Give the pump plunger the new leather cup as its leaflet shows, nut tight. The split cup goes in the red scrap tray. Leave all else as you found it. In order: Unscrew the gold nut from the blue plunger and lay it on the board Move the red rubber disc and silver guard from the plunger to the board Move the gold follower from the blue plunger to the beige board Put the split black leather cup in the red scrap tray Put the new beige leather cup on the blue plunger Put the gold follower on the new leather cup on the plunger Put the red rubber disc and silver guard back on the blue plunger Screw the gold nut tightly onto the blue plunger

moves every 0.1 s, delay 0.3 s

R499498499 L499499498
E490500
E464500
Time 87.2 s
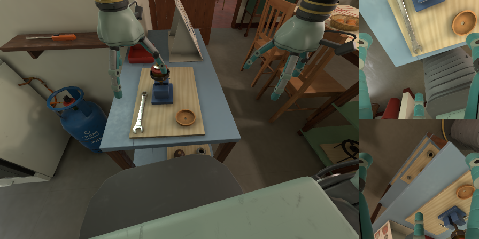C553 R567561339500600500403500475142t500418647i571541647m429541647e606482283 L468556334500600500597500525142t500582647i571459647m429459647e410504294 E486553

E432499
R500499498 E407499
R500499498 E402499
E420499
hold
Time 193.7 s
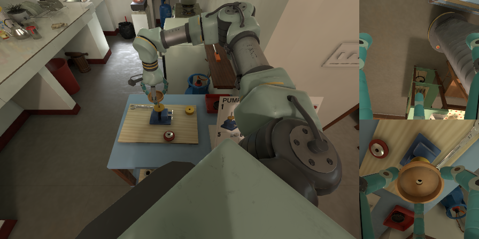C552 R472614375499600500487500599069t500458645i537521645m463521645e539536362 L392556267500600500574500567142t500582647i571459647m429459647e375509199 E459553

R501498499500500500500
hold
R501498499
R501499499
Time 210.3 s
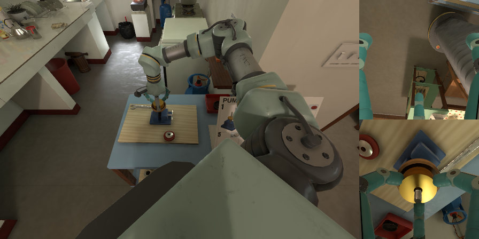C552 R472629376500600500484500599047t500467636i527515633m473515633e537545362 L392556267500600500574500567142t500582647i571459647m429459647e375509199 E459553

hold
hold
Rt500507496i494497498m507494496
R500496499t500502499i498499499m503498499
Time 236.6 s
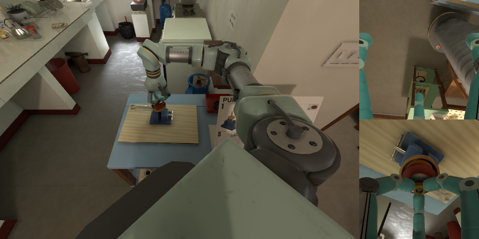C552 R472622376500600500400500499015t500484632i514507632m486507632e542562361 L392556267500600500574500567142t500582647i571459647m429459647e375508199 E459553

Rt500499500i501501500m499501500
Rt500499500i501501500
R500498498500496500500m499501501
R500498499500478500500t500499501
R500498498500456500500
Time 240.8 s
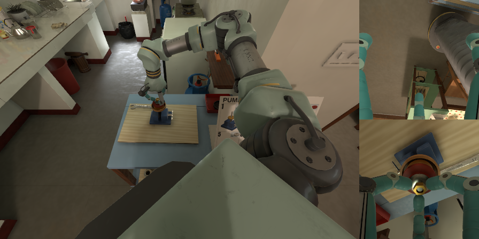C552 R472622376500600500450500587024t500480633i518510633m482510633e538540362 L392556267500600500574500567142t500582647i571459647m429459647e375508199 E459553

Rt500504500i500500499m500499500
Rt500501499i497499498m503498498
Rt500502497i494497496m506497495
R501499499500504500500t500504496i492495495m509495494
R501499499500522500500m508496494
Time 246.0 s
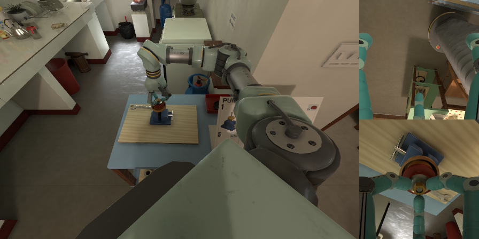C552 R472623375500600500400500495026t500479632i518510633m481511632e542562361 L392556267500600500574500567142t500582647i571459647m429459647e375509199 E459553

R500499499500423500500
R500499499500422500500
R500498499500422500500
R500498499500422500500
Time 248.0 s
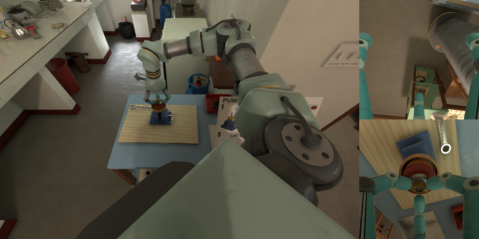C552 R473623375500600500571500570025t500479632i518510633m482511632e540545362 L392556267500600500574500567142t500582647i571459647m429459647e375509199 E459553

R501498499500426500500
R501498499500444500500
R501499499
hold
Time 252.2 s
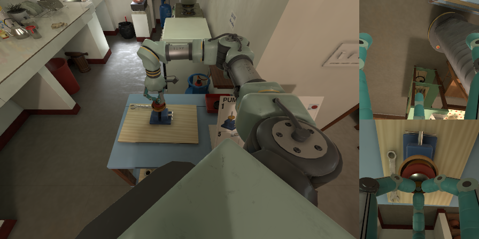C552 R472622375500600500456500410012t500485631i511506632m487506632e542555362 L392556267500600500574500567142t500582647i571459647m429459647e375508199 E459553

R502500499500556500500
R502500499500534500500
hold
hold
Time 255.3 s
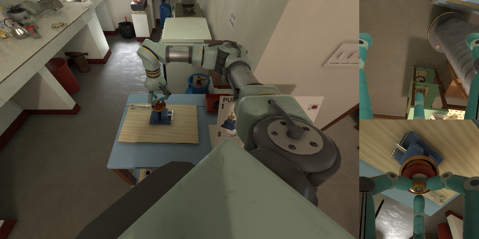C552 R472622375500600500402500481026t500479632i518510632m482511632e542561361 L392556267500600500574500567142t500582647i571459647m429459647e375508199 E459553

R501498499500422500500
R501498499500422500500
R500499499500422500500
R500499498500422500500
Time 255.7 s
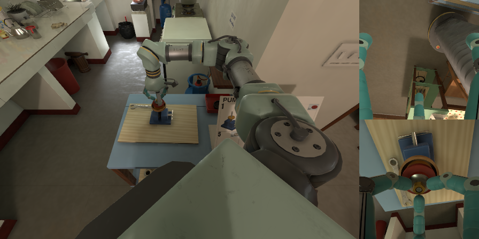C552 R472622375500600500442500419026t500479632i518510632m482511632e542557362 L392556267500600500574500567142t500582647i571459647m429459647e375508199 E459553

R500499499500422500500
R500499499500422500500
R501499499500422500500
R501498499500422500500
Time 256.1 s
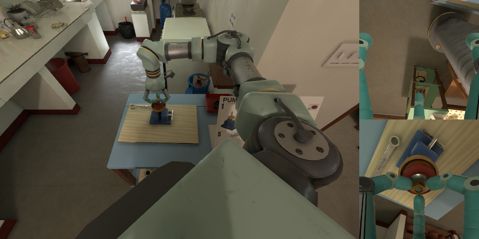C552 R472622375500600500518500402026t500479632i518510632m482511632e541553362 L392556267500600500574500567142t500582647i571459647m429459647e375508199 E459553

R501498498500422500500
R501498498500422500500
R500499498500422500500
R501498499500422500500
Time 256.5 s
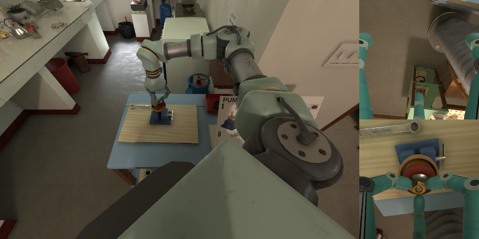C552 R473622375501600500583500444026t500479632i518510632m482511632e540550362 L392556267500600500574500567142t500582647i571459647m429459647e375508199 E459553

R500498499500422500500
R501498499500422500500
R501499498500422500500
R501499499500422500500
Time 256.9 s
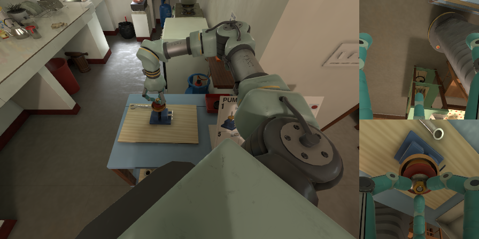C552 R473622375501600500598499521026t500479632i518510632m482511632e540546362 L392556267500600500574500567142t500582647i571459647m429459647e375508199 E459553

R500499499500421500500
R500499499499421500500
R500498499500422500500
R500498499500422500500
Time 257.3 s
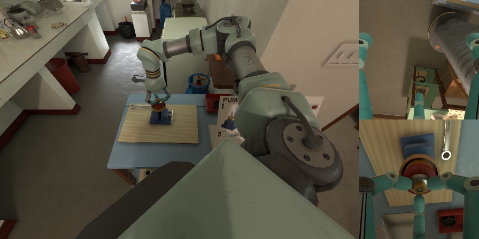C552 R473622375500600500553500585026t500479632i518510632m482511632e539544362 L392556267500600500574500567142t500582647i571459647m429459647e375508199 E459553

R500498499500436500500
R501499498500457500500
hold
R501499499
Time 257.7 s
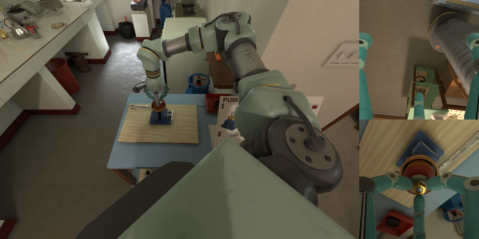C552 R472622375500600500485500599026t500479632i518510632m482511632e539541362 L392556267500600500574500567142t500582647i571459647m429459647e375508199 E459553

hold
hold
hold
Rt500501500
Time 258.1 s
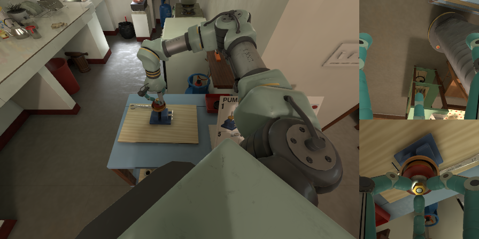C552 R472622375500600500450500587026t500479632i518510632m482511632e538540362 L392556267500600500574500567142t500582647i571459647m429459647e375508199 E459553

Rt500506500i496498500m504498500
Rt500505500
Rt500504500i496498500m504498500
Rt500504500i496498500m504498500
Ri496498500m504498500
Rt500499500i496498500m499500500
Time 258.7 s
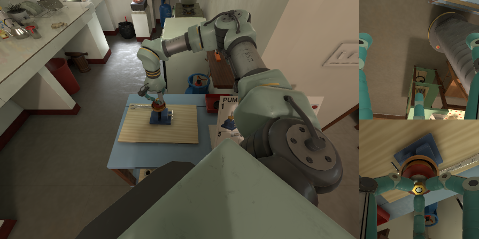C552 R472622375500600500450500587019t500484632i516509632m484509632e538540362 L392556267500600500574500567142t500582647i571459647m429459647e375508199 E459553

R501499498500514500500t500499500i500499500m500499500
R501499498500536500500t500502499i498498498m503498498
R501499498500557500500t500504498i495497496m506496496
R501499499500570500500i496498497m505497497
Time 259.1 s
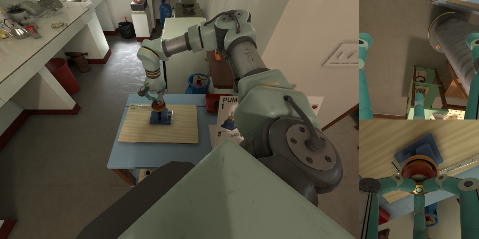C552 R472622375500600500450500587014t500486633i512507633m486508633e538540362 L392556267500600500574500567142t500582647i571459647m429459647e375508199 E459553

R501499499500575500500i495498497m505496497
R501499499500577500500t500503498m506496496
R501498499500578500500t500504498i494497496m506495496
R501498498500578500500i493497495m507495495
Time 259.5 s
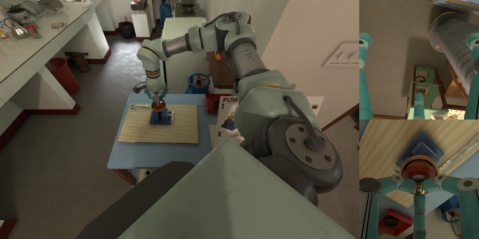C552 R472622375500600500492500600013t500486632i512507632m487509632e539541362 L392556267500600500574500567142t500582647i571459647m429459647e375508199 E459553

R501498498500578500500
R501499498500578500500
R501499498500578500500m506496496
R501499498500578500500
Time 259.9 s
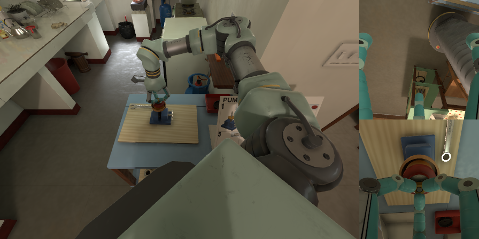C552 R472622375500600500565500576012t500487632i512507632m487508632e539544362 L392556267500600500574500567142t500582647i571459647m429459647e375508199 E459553

R501499498500578500500e499509500
R501499498500578500500
R501499497500578500500
R501499497500579499500
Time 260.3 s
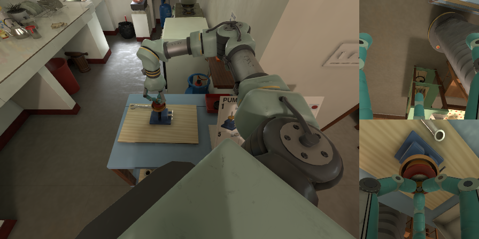C552 R472622375500600500600500506012t500487632i512507632m488507632e540547362 L392556267500600500574500567142t500582647i571459647m429459647e375508199 E459553

R501499497500579499500
R500499498500579499500
R500499498500578500500
R500499498500578500500t500505497m506498497
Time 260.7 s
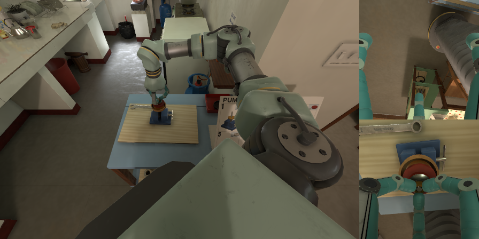C552 R472622375500600500574500432012t500486632i512507632m488507632e541550362 L392556267500600500574500567142t500582647i571459647m429459647e375508199 E459553

R500499498500578500500
R500499498500578500500
R500499498500578500500
R500499498500578500500
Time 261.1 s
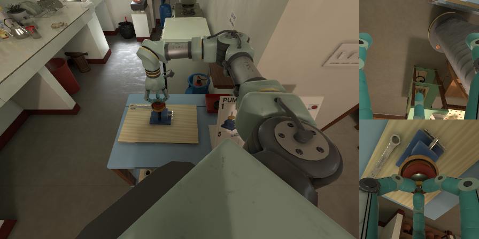C552 R472622375500600500502500400012t500486632i512507632m487507632e541553362 L392556267500600500574500567142t500582647i571459647m429459647e375508199 E459553

R500499498500578500500
R501499498500578500500
R500499498500564500500
R501499499500543500500i495496496m507499496
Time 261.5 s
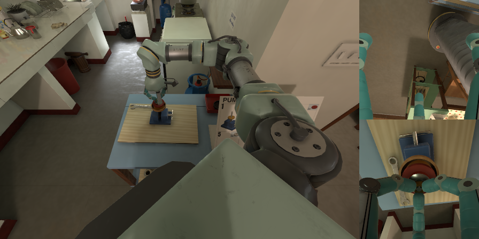C552 R472622375500600500430500429012t500486632i512507632m487507632e542558362 L392556267500600500574500567142t500582647i571459647m429459647e375508199 E459553

hold
hold
hold
Rt500503498i496496498m504500498
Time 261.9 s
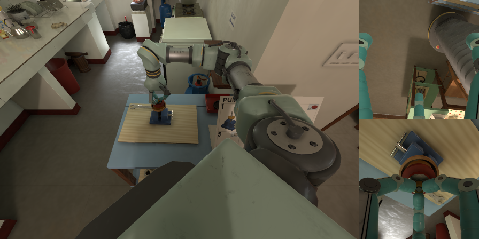C552 R472622375500600500400500491012t500487632i512507632m487507632e542562361 L392556267500600500574500567142t500582647i571459647m429459647e375508199 E459553

hold
Rt500501499i498498499m502500499
Rt500499500i500500499m500499500
Rt500498500i502501500m498500500
Rt500497500i503502500m497501500
Rt500496500i504502500m496502500
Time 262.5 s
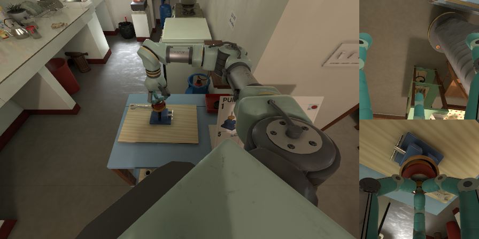C552 R472622375500600500400500498012t500486632i512507632m488508632e542562361 L392556267500600500574500567142t500582647i571459647m429459647e375508199 E459553

Rt500495500i505503500m495503500
Rt500496500
Ri503501501
hold
hold
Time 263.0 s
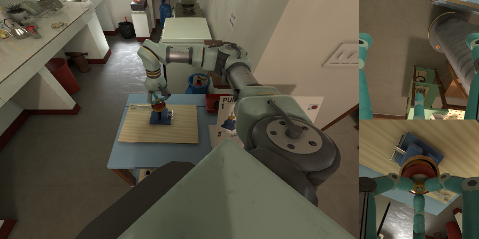C552 R472622375500600500400500498022t500481632i516509632m483510632e542562361 L392556267500600500574500567142t500582647i571459647m429459647e375508199 E459553

R500499498500486500500
R500499498500465500500
R500498498500444500500
R500498499500431500500t500499501
R501498499500425500500
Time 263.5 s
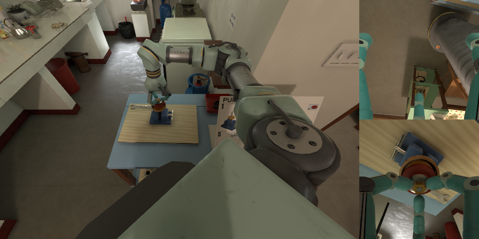C552 R472622375500600500400500493025t500480632i518510633m482511632e542562361 L392556267500600500574500567142t500582647i571459647m429459647e375508199 E459553

R501499499500423500500
R501499499500422500500
R500498499500422500500
R500498499500422500500
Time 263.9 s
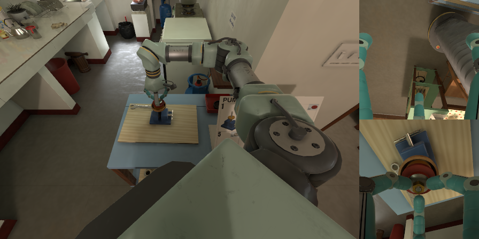C552 R472622375500600500420500440026t500479633i518510633m482511632e542559362 L392556267500600500574500567142t500582647i571459647m429459647e375508199 E459553

R500498499500422500500
R500498499500422501500
R500498499500422501500
R501498499500422501500
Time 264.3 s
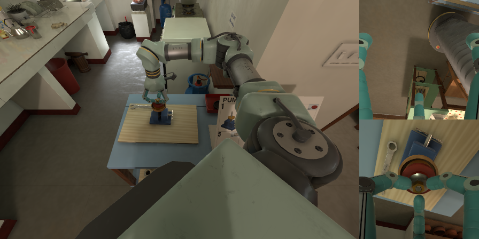C552 R472622375500600500497500400026t500479633i518510633m482511632e541554362 L392556267500600500574500567142t500582647i571459647m429459647e375508199 E459553

R501499499500422500500
R501499499500422500500
R501499499500422500500
R501498499500422500500
